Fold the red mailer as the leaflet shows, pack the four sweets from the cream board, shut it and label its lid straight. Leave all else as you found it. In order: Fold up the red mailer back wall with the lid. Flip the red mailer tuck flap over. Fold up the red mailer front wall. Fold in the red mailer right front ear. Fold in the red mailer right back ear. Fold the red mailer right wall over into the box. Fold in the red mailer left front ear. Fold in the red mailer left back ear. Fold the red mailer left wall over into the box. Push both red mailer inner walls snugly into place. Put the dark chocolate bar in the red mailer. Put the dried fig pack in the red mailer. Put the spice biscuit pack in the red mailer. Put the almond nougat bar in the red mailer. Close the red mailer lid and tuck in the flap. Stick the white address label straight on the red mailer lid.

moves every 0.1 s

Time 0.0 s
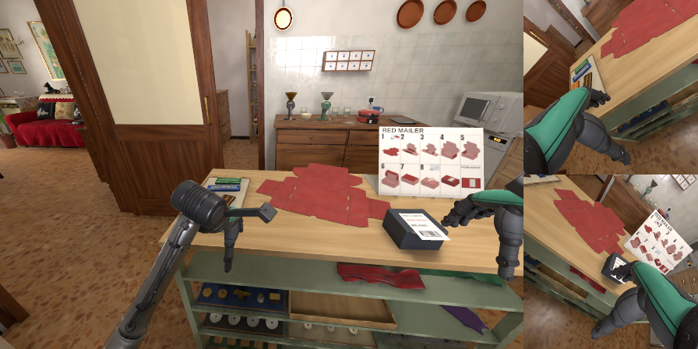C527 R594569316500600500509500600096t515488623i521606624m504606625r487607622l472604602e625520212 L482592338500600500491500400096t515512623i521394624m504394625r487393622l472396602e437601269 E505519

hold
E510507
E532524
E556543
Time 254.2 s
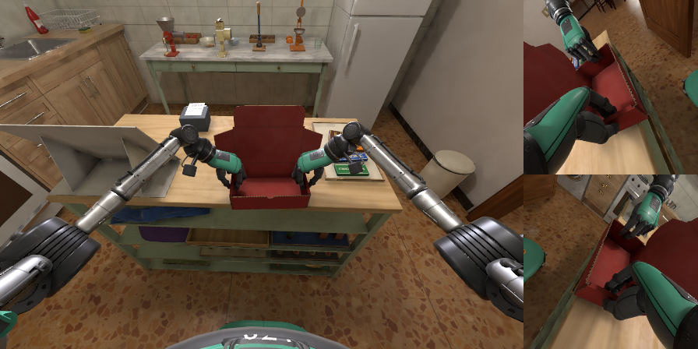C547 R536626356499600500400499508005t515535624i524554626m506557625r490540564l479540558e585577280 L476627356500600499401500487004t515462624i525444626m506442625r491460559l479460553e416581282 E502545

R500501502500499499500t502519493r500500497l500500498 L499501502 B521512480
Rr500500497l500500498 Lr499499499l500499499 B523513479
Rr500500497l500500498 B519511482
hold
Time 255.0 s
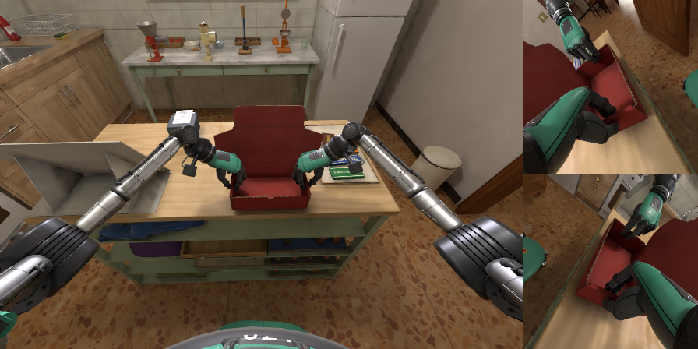C547 R536626357500600500400500508004t514536624i523554626m506556625r490541558l479541553e585577280 L476627356499600500401499487004t515462624i524444626m506442625r490458556l478458551e415581282 E502545

hold
hold
Rr500502499
hold
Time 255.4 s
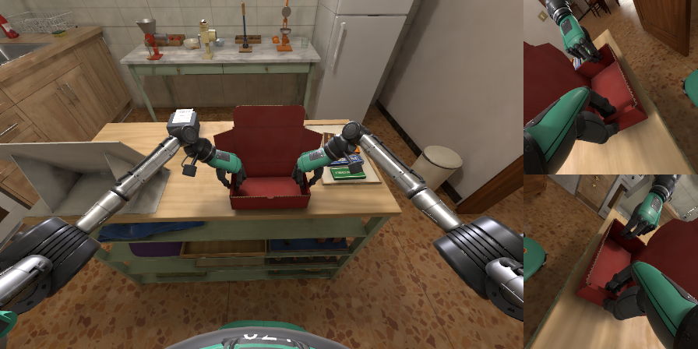C547 R536627356500600499400500508004t514536624i523554626m506556625r490542556l478541551e585577279 L476627355500600499401500487004t515462624i524444626m506442625r490458556l478458551e416581281 E502545

hold
R500502501500501500500t502515495i498489496m500493497 L499502500t502484495i497511496m500508497
R500504501t501506498i499496498m500497499 L499504500t501494498i499504499m500503499
R501503500t500499500i500501500m500501500r500499500 L499504500501501500500t500501500i500499500m500499500
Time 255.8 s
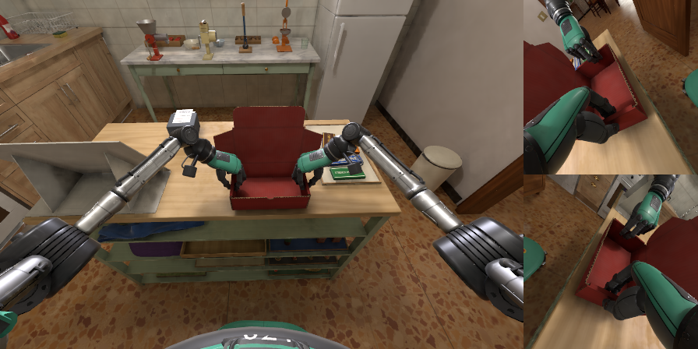C547 R536627356500600499400500508005t514535624i523554626m506557625r490543556l478541551e585578279 L476628355500600499401500487005t515463624i524443626m506441625r490458556l478458551e416581281 E502545

R501501499t500499500 Lt500501500
Rt500498500i500501500m500501500 L500500499500500500500t500502500i500499500m500498500
R500499500t500497500i499502500m500502500 L500498500t500502500i500498500m500498500
R500490500t500495500i500506499m500505499r500500501l500500501 L500489500t500505499i500494499m500495499r500500501l500500501
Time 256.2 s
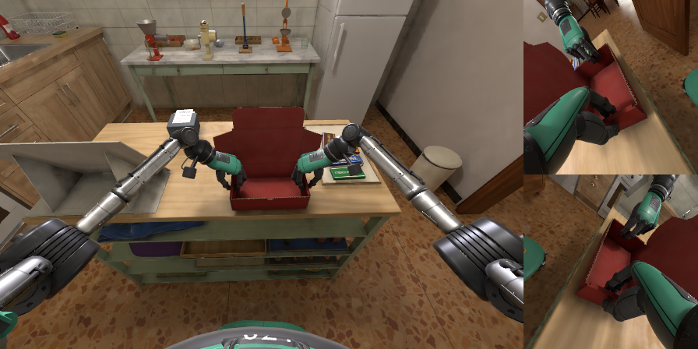C547 R536628356500600499400500508010t514533624i523557626m506559625r490542556l478541551e585578279 L476628355500600500401500488010t515465624i524441627m506439626r490458556l478458551e416581281 E502545

R501478500t500490500i500516499m500512499r500498503l500500503 L500478500t500510500i500486499m500490500r500500503l500502503
R502468499501501501500t501488500m500512500r500498506l500499503 L498468498t500512500i499487499m500488500r500501503l501503504
R505464495501503501500t501493501r500499504l501498505 L494464496500498499500m500493500r500502507l500501503
R517466485500508502500t501497500i500503500l500499503 L480467489501494497500t500505500i500498500m500498500l500500502
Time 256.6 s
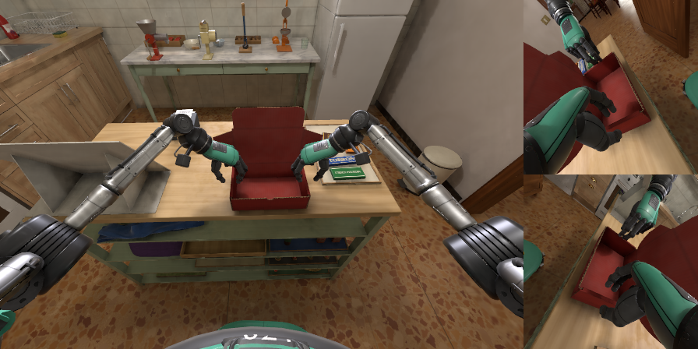C547 R537616355499600501401499511035t515522624i523572625m506572625r490540561l478540555e589576278 L475616355500600500401500486034t515477624i524428625m506427625r490459560l478460555e413578281 E502545

R529471475501513504500r500500502l500500503 L466473480501490496500r500500504l500500502
R537476467501516506500i500499500l500500502 L457477473501488495500r500500502
R540478464501517506500r500500502 L454478472501487494500r500500502l500500502
R539480465501517506500r500500502l501500501 L455480473501487494500
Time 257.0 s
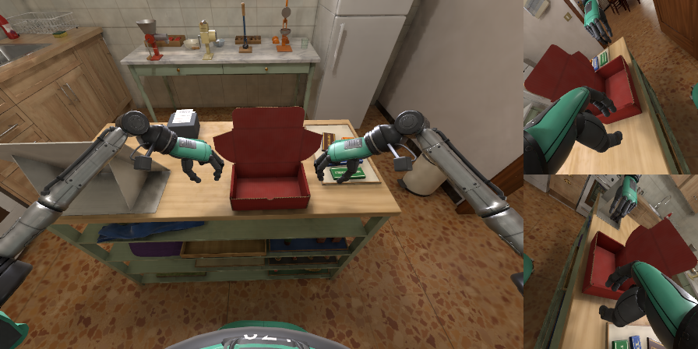C547 R551605343493600504406492532036t515522624i523572625m506572625r490540563l478540558e606575260 L458606345507600503405508470036t515478624i524428626m506428625r490460565l478460557e396577266 E502545

R535482469501516505500r500500502l501500501 L459483476501488495500l500500502
R527487476500513504500r500500502 L468487482500491497500
R519491484500508503500r500500502l500499501 L478491488500494498500l501501502
R510496492500504501500 L489495495
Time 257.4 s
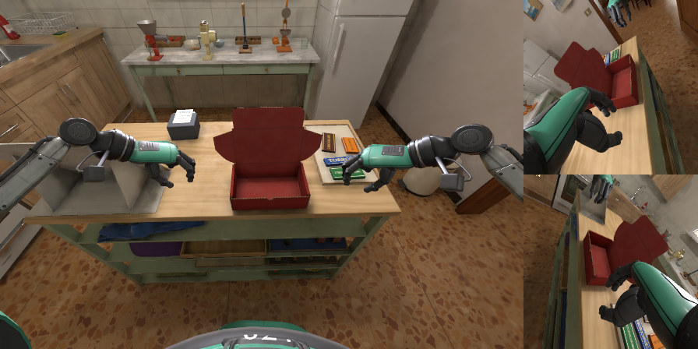C547 R563598333488599507414486549035t515522624i523572625m506572625r490540565l479539559e618569243 L445600338512599506411513457036t515478624i524428626m506428625r490460566l478460559e384570252 E502545

hold
R501500501499500500500 L499500501499500500500
R500500501
hold
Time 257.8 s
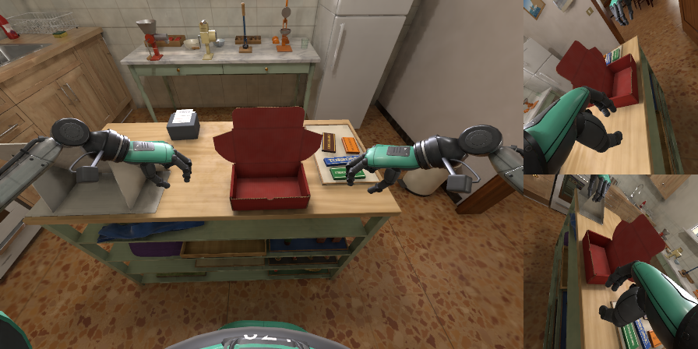C547 R564598332488599507414486550035t515522624i523572625m506572625r490540566l478539560e618568241 L444599337512599506411513457036t515478624i524428626m506428625r490460566l479461560e384570250 E502545

R500500499
hold
R506500504500501499500
R515501510501502498500
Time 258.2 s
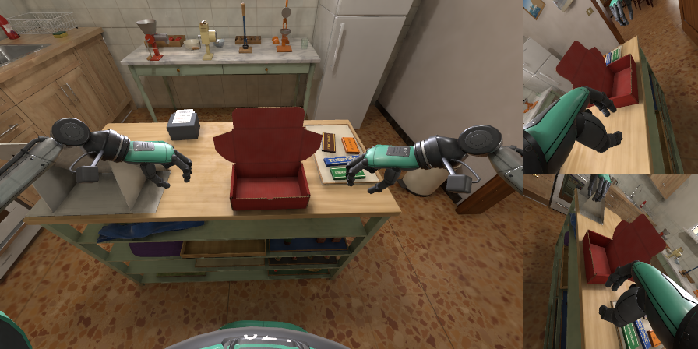C547 R565598333488599507415486550035t515522624i523572625m506572625r490540566l478539560e618568242 L444599337512599506411513457036t515478624i524428626m506428625r490460566l479461560e384570251 E502545

R527502518501504497500
R538503525501505495500
R544504528501506494500
R545504529502507494500
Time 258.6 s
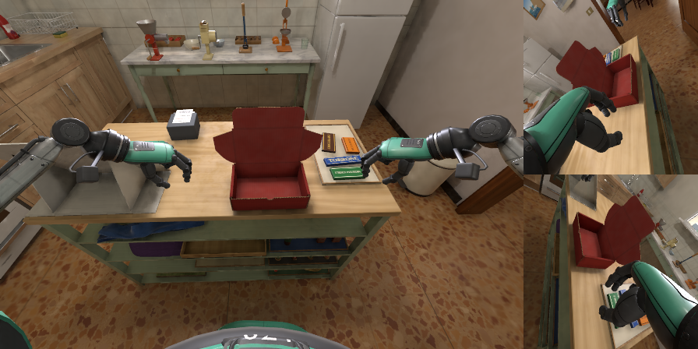C547 R580600342495599509418491556035t515522624i523572625m506572625r490540566l478539560e618568246 L444599337512599506411513457036t515478624i524428626m506428625r490460566l479461560e384570251 E502545

R545504529502507494500
R546504529502507494500
R546504529502506493500
R545504529502506493500
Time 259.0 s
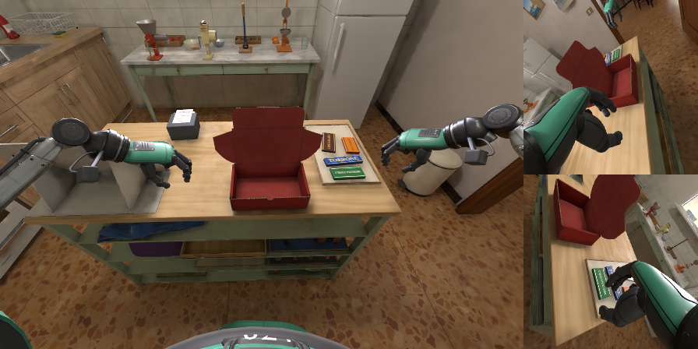C547 R600602355504599511423496563035t515522624i523572625m506572625r490540566l478539560e615567254 L444599337512599506411513457036t515478624i524428626m506428625r490460566l479461560e384570251 E502545

R539503525502506494500
R529502519502504496500
R518501511501503497500
hold
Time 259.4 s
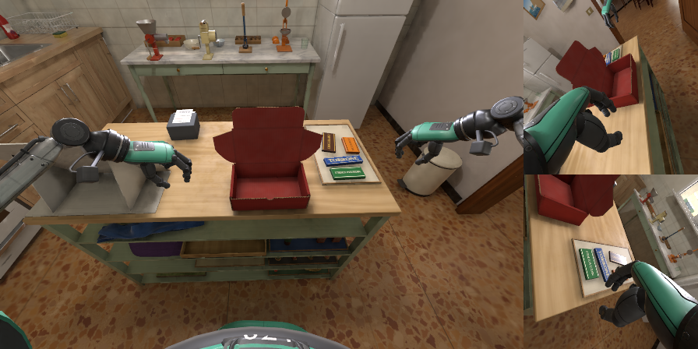C547 R613603363510599512427499568035t515522624i523572625m506572625r490540566l478539560e612565262 L444599337512599506411513457036t515478624i524428626m506428625r490460566l479461560e384570251 E502545

R502500501
hold
hold
B501498503
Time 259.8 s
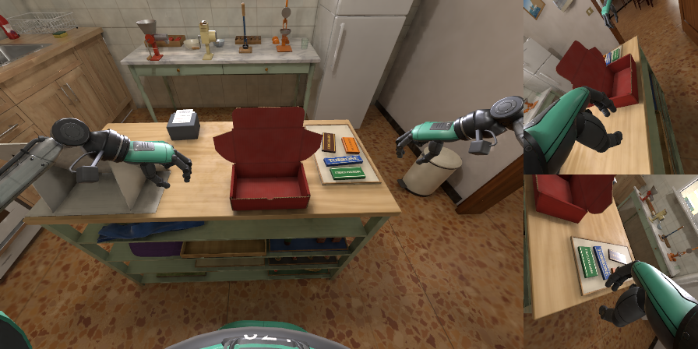C547 R613603363511599512427500569035t515522624i523572625m506572625r490540566l478539560e612565262 L444599337512599506411513457036t515478624i524428626m506428625r490460566l479461560e384570251 E502545

B502491513
B504482527
B507473541
R504502500 B510465553
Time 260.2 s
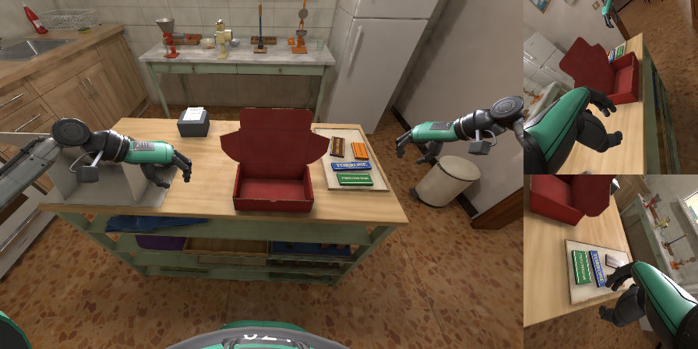C547 R614602364512599513427500569035t515522624i523572625m506572625r490540566l478539560e613565263 L444599337513599506411514457036t515478624i524428626m506428625r490460566l479461560e385570251 E502545

B512458562
L502500501 B514454569
B514452574
B514451575
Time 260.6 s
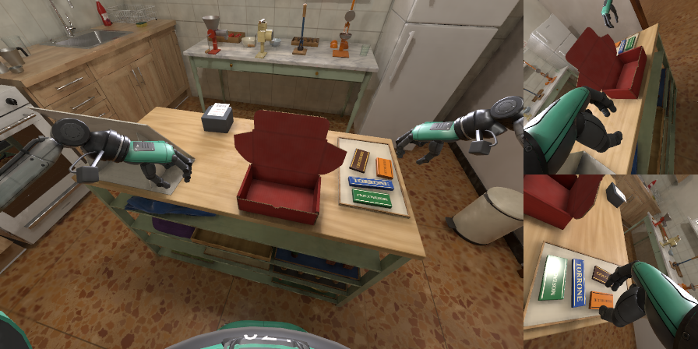C547 R613603363511599512427500569035t515522624i523572625m506572625r490540566l478539560e610565259 L444599337512599506411513457036t515478624i524428626m506428625r490460566l479461560e382570254 E502545

B514452572
B513456567
B511461559
B509468548
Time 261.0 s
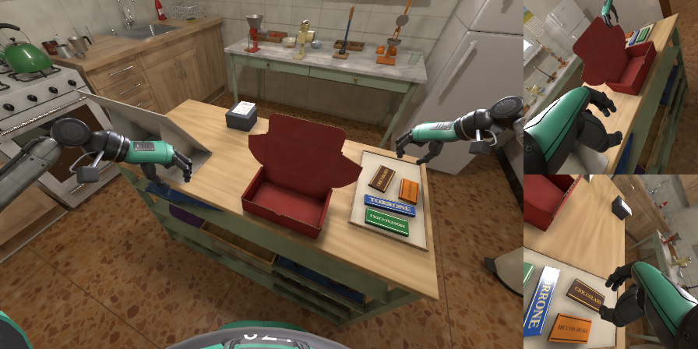C547 R613603363511599512427500569035t515522624i523572625m506572625r490540566l478539560e610565260 L443599337512599506411513457036t515478624i524428626m506428625r490460566l479461560e382570252 E502545

B506477535
B503486521
hold
hold
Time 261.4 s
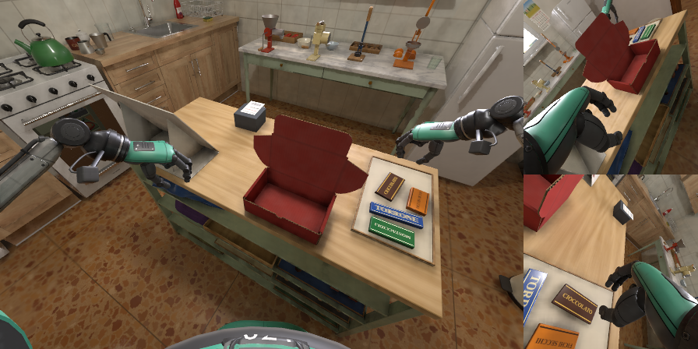C547 R613603363511599512427500569035t515522624i523572625m506572625r490540566l478539560e612565262 L444599337512599506411513457036t515478624i524428626m506428625r490460566l479461560e383570251 E502545

hold
hold
hold
hold
